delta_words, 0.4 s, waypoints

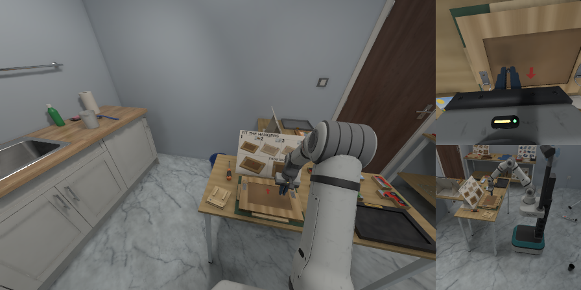R 352 654 517, 0 100 0, -98 0 22, 8. Base. Camera 1531, 0 55 83, 100 0 0

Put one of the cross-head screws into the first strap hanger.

R right 59 down 3 away 7 ccw 1 close 2 B500500500
